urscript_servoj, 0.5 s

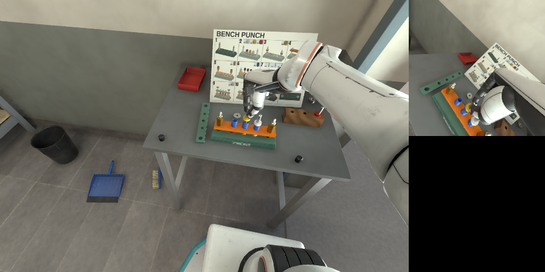R joints -5 -18 125 11 42 -43, 517 112 145, 6 4 -100, 91 40 7, 0, tips 23 50 176, 23 78 179, 9 64 89, -15 61 79, -31 59 72. Torso joints 376. Base. Camera 15 171 597, 62 12 -78, 19 -98 0
servoj([-0.0849, -0.3216, 2.1779, 0.1917, 0.7393, -0.7492])
rq_move(255)
set_thumb([0.023, 0.050, 0.176])
set_index([0.023, 0.078, 0.179])
set_middle([0.009, 0.064, 0.089])
set_ring([-0.015, 0.061, 0.079])
set_little([-0.031, 0.059, 0.072])
set_torso([0.376])
set_base([0.000, 0.000, 0.0000])

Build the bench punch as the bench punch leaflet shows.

servoj([-0.0834, -0.3217, 2.1842, 0.1985, 0.7328, -0.7541])
set_thumb([0.024, 0.061, 0.173])
set_index([0.024, 0.068, 0.176])
set_ring([-0.015, 0.062, 0.079])
set_little([-0.030, 0.059, 0.072])
set_base([0.000, 0.000, 0.0001])
